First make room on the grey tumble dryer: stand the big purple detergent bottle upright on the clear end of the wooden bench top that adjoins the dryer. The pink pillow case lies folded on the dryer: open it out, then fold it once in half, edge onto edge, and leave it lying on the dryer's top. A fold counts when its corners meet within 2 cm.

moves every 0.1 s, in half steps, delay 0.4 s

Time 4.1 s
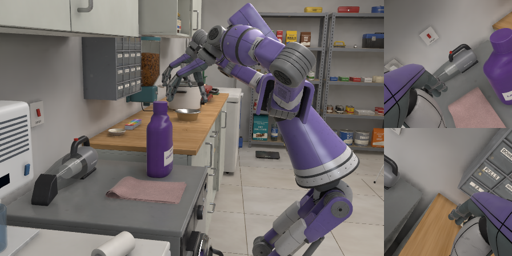C513 R483546676500600500401500516096t515488623i521606624m504606625r487607622e545527730 L496547571500600500599500484096t515512623i521394624m504394625r487393622e565515509

hold
R490500475500496500500t500505501i500495501m500495500r500495500
R475502436500490500500
R466504408500488500500i500495501m500495500r500495500
R464506401500486500500t500504500i500496500m500495500r500495500
R466504403500486500500t500507501i500497500m500499500
R465504405500486500500t500518502i500491501m500496500
R464504403499486502500t500505501i500498500m500498500
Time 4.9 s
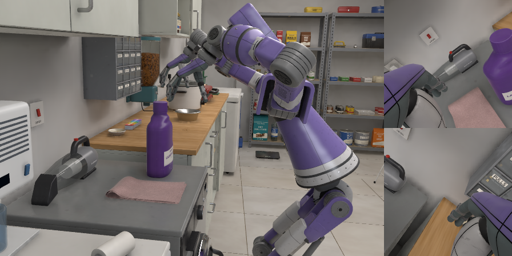C513 R480546670500600500401500512095t515492624i521601625m504603625r488603622e541527726 L496547571500600500599500484096t515512623i521394624m504394625r487393622e565515509

R465504405499486502500t500496499i500501500
R474502428499490502500
R488500466
hold
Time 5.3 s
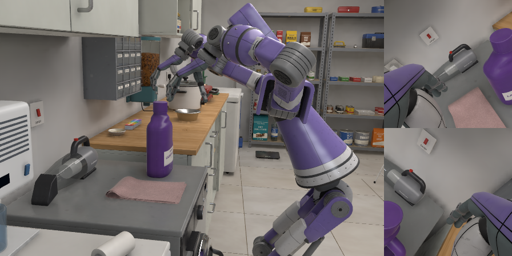C513 R472547646501600501400501501076t515504626i521594626m504598625r488598622e530524711 L496547571500600500599500484096t515512623i521394624m504394625r487393622e565515509

R501500504
hold
hold
R499516472
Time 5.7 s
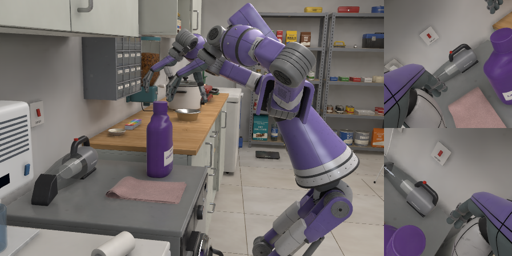C513 R467547634500600500400500495085t515497624i521597626m504597625r488598622e524524699 L496547571500600500599500484096t515512623i521394624m504394625r487393622e565515509

R497534448
R498550444
R498558457
R500558477
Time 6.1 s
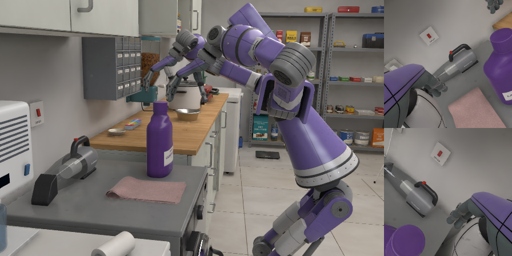C513 R467547634499600500400499495085t515497624i521597626m504597625r488598622e524524699 L496547571500600500599500484096t515512623i521394624m504394625r487393622e565515509

R500552494
R500546500
R499536502
R499520502
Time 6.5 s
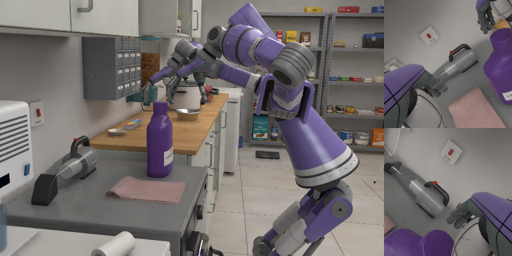C513 R466558623500600500400500495085t515497624i521597626m504597625r488598622e521527693 L496547571500600500599500484096t515512623i521394624m504394625r487393622e565515509

R500508500
hold
hold
Rt500504500i500499500m500497500r500497500
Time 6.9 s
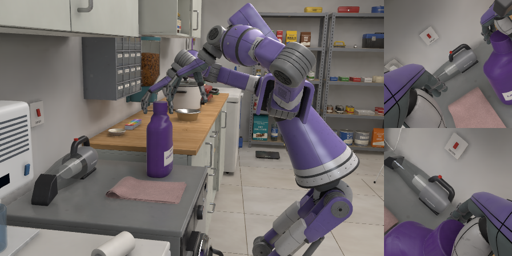C513 R466567623499600500400499495085t515497624i521597626m504597625r488598622e519532693 L496547571500600500599500484096t515512623i521394624m504394625r487393622e565515509

Rt500506500i500496500m500495500r500495500
Rm500495500
Rt500505500i500497500m500495500r500495500
Rt500505500i500497500m500495500r500495500
Rt500505500i500497500m500495500r500495500
Rt500500501i500497500m500495500r500495500
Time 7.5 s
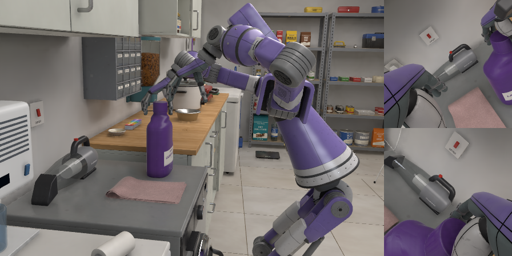C513 R466568623500600500400500495079t515500624i521595626m504595625r488595622e519533694 L496547571500600500599500484096t515512623i521394624m504394625r487393622e565515509

Rt500499500i500497500m500495500r500495500
Ri500497500m500495500r500495500
Rt500499500i500497500m500495500r500495500
Ri500496500m500495500r500495500
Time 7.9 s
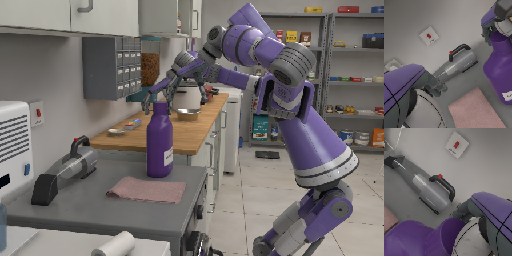C513 R466568623500600500400500495069t515505624i521591626m504588625r488589622e519533694 L496547571500600500599500484096t515512623i521394624m504394625r487393622e565515509

Rt500499500m500495500r500495500
Ri500496500m500495500r500495500
Ri500496500m500495500r500495500
Ri500496500m500495500r500495500
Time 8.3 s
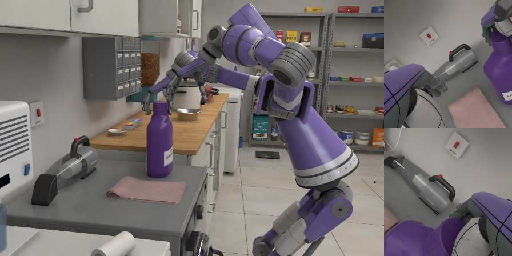C513 R466568623499600500400499495066t515504624i521587626m504582625r488583622e519533694 L496547571500600500599500484096t515512623i521394624m504394625r487393622e565515509

Ri500496500m500495500r500495500
Ri500495500m500495500r500495500
Ri500495500m500495500r500495500
Ri500494500m500495500r500495500
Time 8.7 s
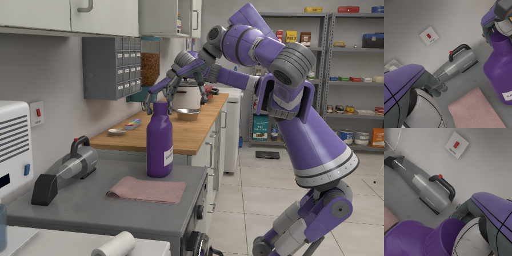C513 R466568623499600500400499495062t515503624i521583626m504577625r488577622e519533694 L496547571500600500599500484096t515512623i521394624m504394625r487393622e565515509

Ri500494500m500499500r500495500
Ri500494500r500495500
Ri500494500m500501500r500495500
Rt500510500i500495499m500497499r500499500
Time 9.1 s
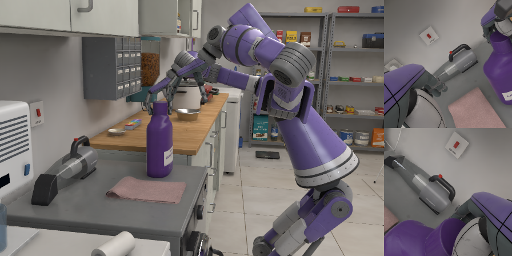C513 R466568623499600500400499495055t515503624i521577626m504570625r488570622e519533694 L496547571500600500599500484096t515512623i521394624m504394625r487393622e565515509

Rt501527498i500486496m500492497
Rt503542492i499477492m500487495
Rt504545490i499474491m500486495
Rt504546488i499471489m501482494r500499500
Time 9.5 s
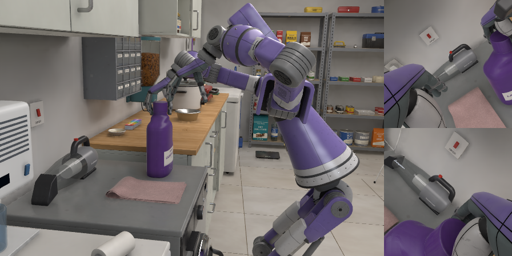C513 R466568623499600500400499495053t515503624i521571626m504570626r488564622e519533694 L496547571500600500599500484096t515512623i521394624m504394625r487393622e565515509

Rr500496500
hold
hold
hold
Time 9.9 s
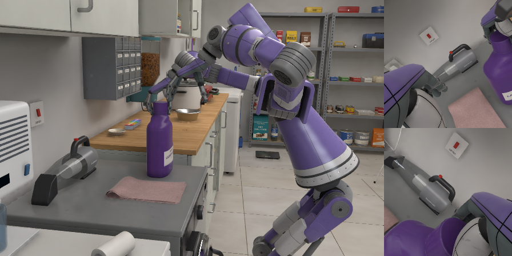C513 R466568623499600500400499495047t514508624i521571625m504568625r488564622e519533694 L496547571500600500599500484096t515512623i521394624m504394625r487393622e565515509

R500478500 Lt500498501i500502501m500503500r500503500
R500454500 Lt500492501i500508501m500508500r500508500
R498422499t504546487i499471490m500482493 Lt500489501i500511501m500512500r500512500
R503396503 Lt500488500i500512500m500512500r500512500
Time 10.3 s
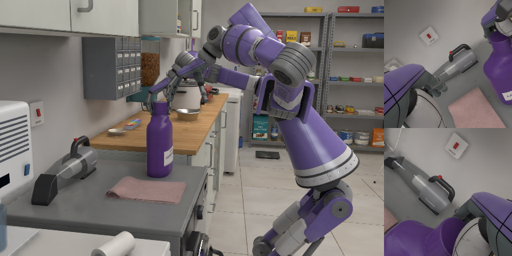C513 R466568623498600500400498495046t514508624i521570625m504568626r488561622e519533694 L496547571500600500599500484096t515512623i521394624m504394625r487393622e565515509

R505378523498502499500 Lt500494501i500502500m500501500r500506500
R504394548498504499500 Lt500479500i500510501m500505500r500504500
R502430579498506499500 Lt500498500i500501500m500501500
R501468600501508498500 Lt501486499i500509500m500506500
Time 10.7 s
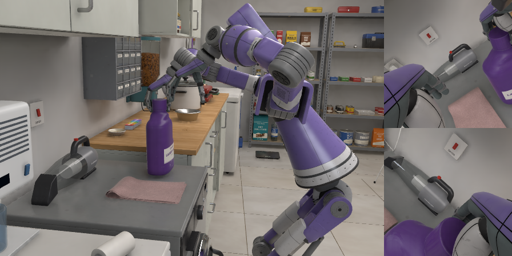C513 R466563623500600501400500495046t515509624i520571626m504568626r488560622e520530693 L495547571500600500599500484087t515504624i521403626m504402625r488401622e565515509

R503482609500510500500 Lt500508499i500498499m500502500
R504486611500510500500
R505484608500510500500
R504482605499510497500
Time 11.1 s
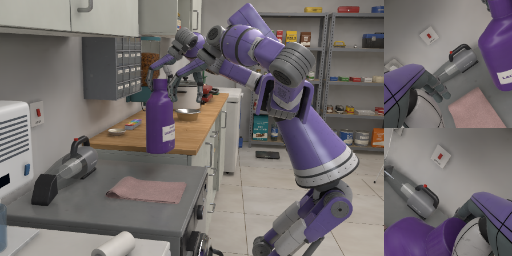C513 R466545632500600500400500498045t517510624i518572626m502568626r488560622e524522697 L495547571500600500599500484063t515488625i521412626m504408625r488409622e565515509

R505480601499510497500
R504480603500510500500 L501504496
R505480601500510500500 L490524492500504500500
R504480605499510497500 L479546488500510500500
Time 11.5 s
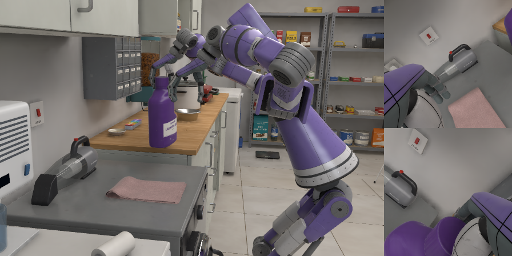C513 R466545656499600500400499505046t517509624i518572626m502568626r488560622e531525713 L495547571500600500599500484070t515495624i521410625m504410625r488409622e565515509

R503482602499508497500e541508540 L472556484500512500500
R504482605501510498500e539498533 L470558483500512500500
R504480605500510500500 L472558484499512502500
R503478601500510500500 L472556484499510502500
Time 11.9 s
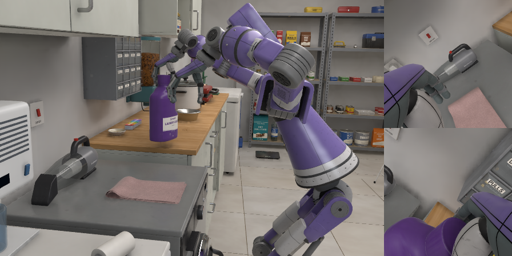C513 R467545676499600500401499512045t517510624i518572626m502568626r488560622e539529725 L495548571500600500599500484071t515496624i521410625m504410625r488409622e565517508

R503480601498508499500 L472556484500510500500
R504480603498510499500 L470558483500512500500
R504480603500510500500 L472556484499512502500
R505482601500510500500 L472558484499512502500
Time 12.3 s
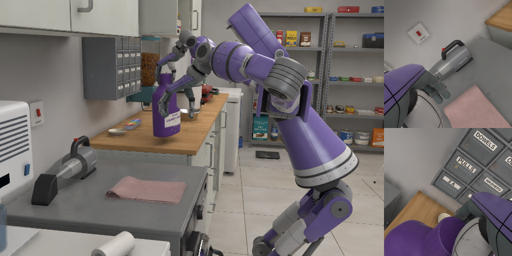C513 R467545700500600500402500519046t517510624i518572626m502568626r488560622e548531734 L488560568500600500597500475071t515496624i521410625m504410625r488409622e561526505

R504484592501508498500 L472556484502510501500
R503490582501508498500 L472558482502510501500
R503504554500506500500 L470556481499512502500
R504520531 L470556483499512502500
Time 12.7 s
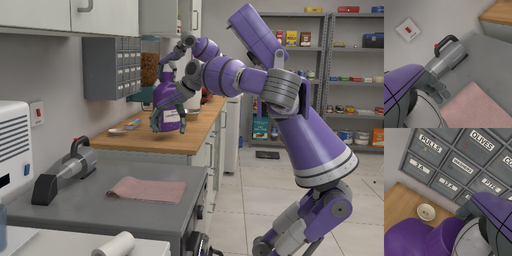C513 R467545723500600500403500526046t517510624i518572626m502568626r488560622e554533738 L481573565501600500594499467071t515496624i521410625m504410625r488409622e558531504

R503522510 L470556483500512500500
R501514496 L474552485500510500500
R501498492 L486534487
R505486493 L496510492501502503500
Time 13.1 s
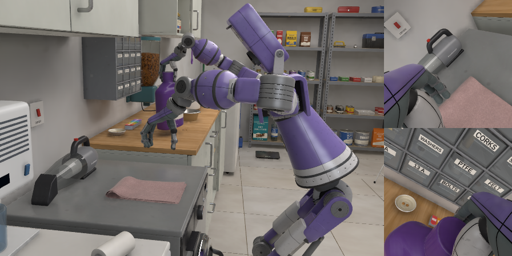C513 R468547744500600500405500533046t517509624i518572626m501568626r488560622e556534740 L473587562500600500591500458071t515496624i521410625m504410625r488409622e554533505

hold
hold
L503498499
L503498499
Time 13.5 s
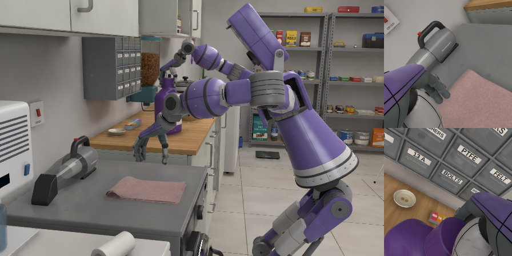C513 R467554746500600500405500532046t517510624i518572626m502568626r488560622e558538742 L468597559501600499588499452071t515496624i521410625m504410625r488409622e549532507

hold
R505476491
hold
hold
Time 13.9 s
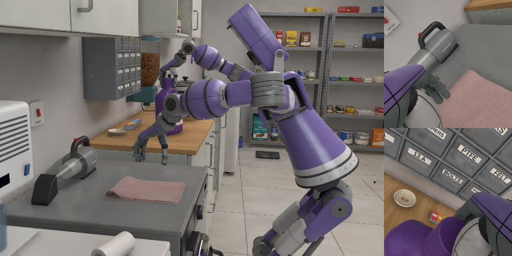C513 R468554746500600500405500533046t517510624i518572626m502568626r488560622e558538742 L467597559500600500587500451071t515496624i521410625m504410625r488409622e549533507

hold
R504482499
R503486497
R504490495498500499500
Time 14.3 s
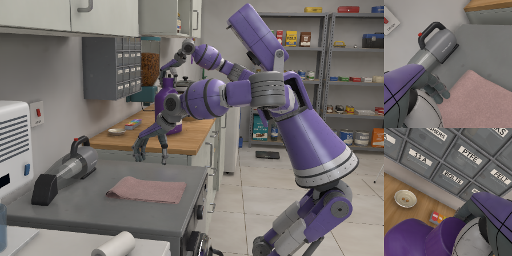C513 R468554745500600500405500532046t517510624i518572626m502568626r488560622e558538742 L467597559500600500587500451071t515496624i521410625m504410625r488409622e549532507

R504490495
R503492497
R501492496
hold
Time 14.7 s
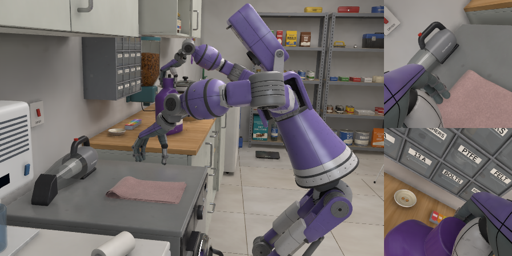C513 R468554745500600500405500532046t517510624i518572626m502568626r488560622e558538742 L467597559500600500587500451071t515496624i521410625m504410625r488409622e549532507

hold
hold
R501494496
R501498496
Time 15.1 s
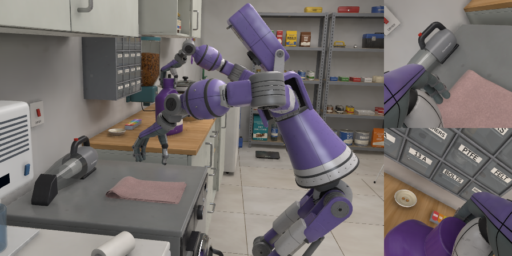C513 R468554745500600500405500533045t517509624i518572626m502568626r488560622e559538742 L468597559500600500587500451071t515496624i521410625m504410625r488409622e549532507

hold
R501498498
hold
hold
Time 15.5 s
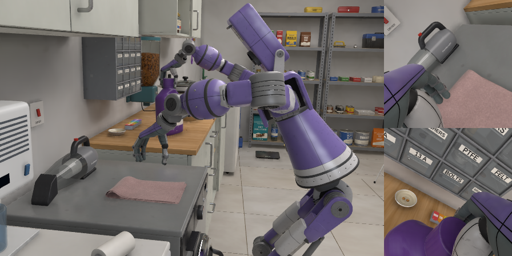C513 R468554745500600500405500532045t517509624i518572626m502568626r488560622e559538742 L468597559500600500587500451071t515496624i521410625m504410625r488409622e549532507

R501484498
hold
hold
hold
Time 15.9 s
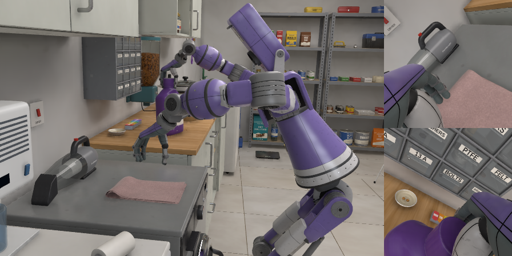C513 R468554745500600500405500533045t517509624i518572626m502568626r488560622e559538742 L468597559500600500587500451071t515496624i521410625m504410625r488409622e549532507

hold
hold
hold
R503484497
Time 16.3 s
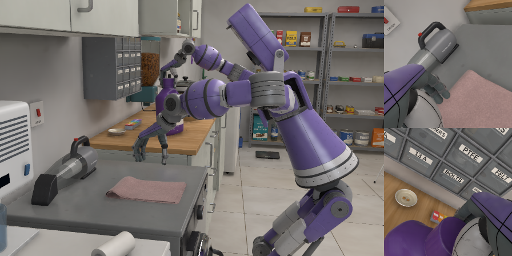C513 R468554745501600500405501532045t516509624i518572626m502568626r488560622e558538742 L468597559500600500587500451071t515496624i521410625m504410625r488409622e549532507

hold
hold
hold
R503482497
hold
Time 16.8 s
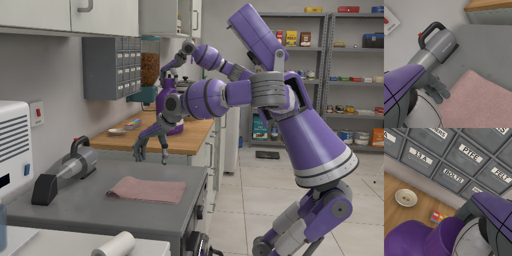C513 R468554745501600500405501532045t516509624i518572626m502568626r488560622e558538742 L468597559500600500587500451071t515496624i521410625m504410625r488409622e549532507

R503482497
hold
R503498497500500500500t501534493i501477493m502487495
R501504496t500512500i501492499m501496499
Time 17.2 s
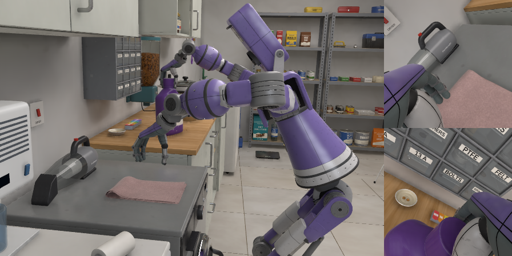C513 R468554745501600500405501532046t517509624i518572626m502568626r488560622e559538742 L468597559500600500587500451071t515496624i521410625m504410625r488409622e549532507

R499508496t500499500i500501500m500501500r500501500
R497510497i499502500m500502500r500502500
Rt501500500i499503500m500503500r500503500
Rt502501500i500503500m500503500r500503500
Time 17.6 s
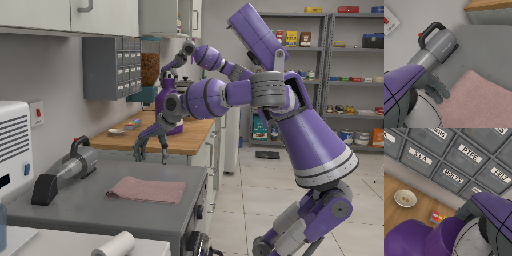C513 R468555745499600500405499532046t517509624i518572626m502568626r488560622e559539742 L468597559500600500587500451071t515496624i521410625m504410625r488409622e549532507

Rt503500500i500507500m500507500r500507500
Rt502500500i501510499m501514499r500517500
Rt502496500i502513499m501517499r500523500
Rt502491500i502514499m502518499r500520501
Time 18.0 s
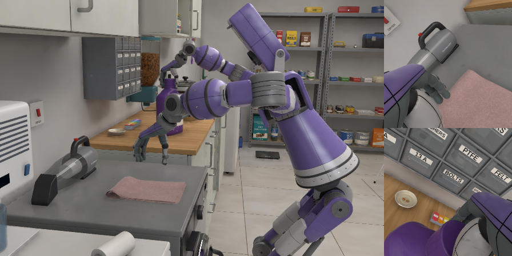C513 R468555745499600500405499532054t514503624i518574626m502570626r488563622e559539742 L468597559500600500587500451071t515496624i521410625m504410625r488409622e549532507

Rt502490500i502512500m501513500r500518500
Rt501493500
Rr500506499
R500512500t501503501
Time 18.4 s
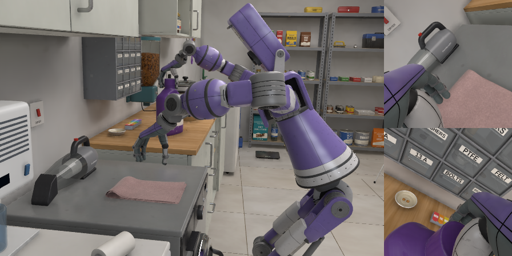C513 R468555745499600500405499532072t515500624i520587625m503586625r488583622e559539742 L468597559500600500587500451071t515496624i521410625m504410625r488409622e549532507

Rt501505502
R500512500t501506502
R500510500t501507502
hold
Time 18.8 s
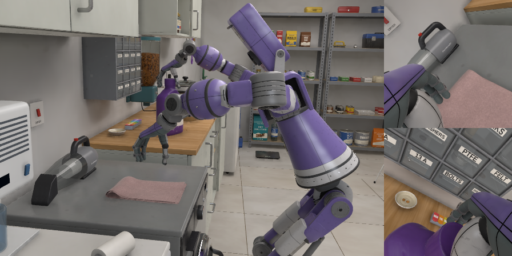C513 R468554745498600500405499532094t515487623i521596625m503596626r488596622e559539742 L468597559500600500587500451071t515496624i521410625m504410625r488409622e549532507

R497510501t501506501
Rt501505500
hold
Rt500503500
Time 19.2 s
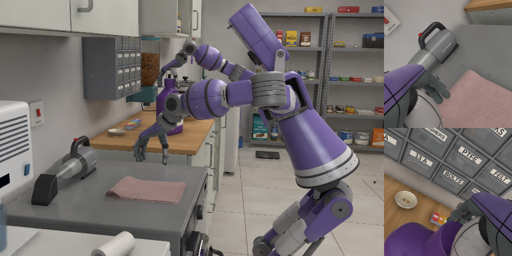C513 R468554744499600500405499532089t515492624i521596625m503596626r488597622e559539742 L468597559500600500587500451071t515496624i521410625m504410625r488409622e549532507

hold
R502510501
R507508498
R511506498
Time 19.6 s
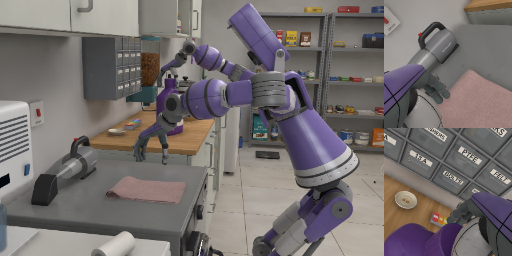C513 R468554745499600500405499532086t516495624i521596625m503596626r488597622e559539742 L468597559500600500587500451071t515496624i521410625m504410625r488409622e549532507

R514498496t500501501
R514486496t499499500
R509464499t499500500
R504446499
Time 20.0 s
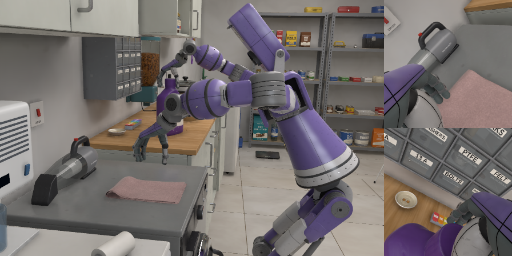C513 R469554744499600500405499532086t516496624i521596625m503596626r488597622e559539742 L468597559500600500587500451071t515496624i521410625m504410625r488409622e549532507

R504428495t500501500
R507420486500498500500
R519434452500492500500
R530462419500484500500
